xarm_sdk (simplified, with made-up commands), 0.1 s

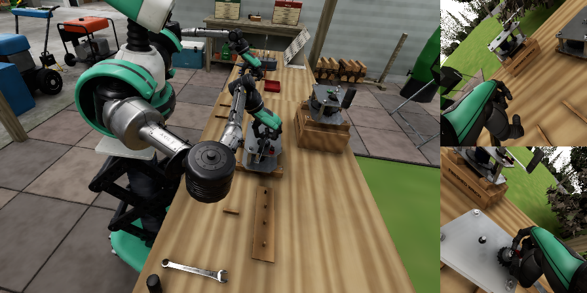R 459 -73 991, 0 0 -100, 100 -8 0, 2, tips 12 36 106, 22 60 109, 6 44 71, -10 42 64, -22 40 57. L 446 375 1023, 0 0 -100, -94 34 0, 21, tips 17 -22 107, 17 -72 108, 6 -44 74, -10 -40 66, -22 -39 59. Base. Camera 284 -702 1447, 2 78 -62, 100 1 5
right.set_servo_cartesian([458.9, -72.9, 990.9, 179.9, 0.0, 85.2])
right.set_gripper_position(13)
right.move_thumb(11.7, 35.5, 105.7)
right.move_index(21.9, 59.8, 109.1)
right.move_middle(6.4, 44.2, 71.2)
right.move_ring(-9.7, 41.7, 63.5)
right.move_little(-21.7, 40.3, 57.0)
left.set_servo_cartesian([445.6, 374.7, 1023.2, -179.9, 0.1, -110.1])
left.set_gripper_position(187)
left.move_thumb(17.2, -21.9, 106.9)
left.move_index(16.7, -72.2, 107.7)
left.move_middle(6.5, -43.7, 73.8)
left.move_ring(-10.1, -39.7, 65.8)
left.move_little(-21.6, -39.4, 59.4)
base.move(0.0, 0.0, 0.0)

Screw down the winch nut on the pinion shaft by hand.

right.set_servo_cartesian([457.8, -71.3, 990.9, 179.8, 0.0, 85.2])
right.set_gripper_position(0)
right.move_thumb(19.2, 38.8, 103.7)
right.move_index(19.5, 55.6, 106.3)
right.move_middle(6.4, 44.2, 70.9)
right.move_ring(-9.7, 41.7, 63.2)
right.move_little(-21.5, 40.3, 56.5)
left.set_servo_cartesian([445.2, 375.1, 1023.2, -179.8, 0.1, -110.1])
left.set_gripper_position(183)
left.move_thumb(17.1, -21.8, 106.8)
left.move_index(16.3, -71.5, 107.7)
left.move_middle(6.5, -43.6, 73.7)
left.move_ring(-10.1, -39.6, 66.2)
left.move_little(-21.4, -39.4, 58.6)
base.move(-0.1, 0.0, 0.0)
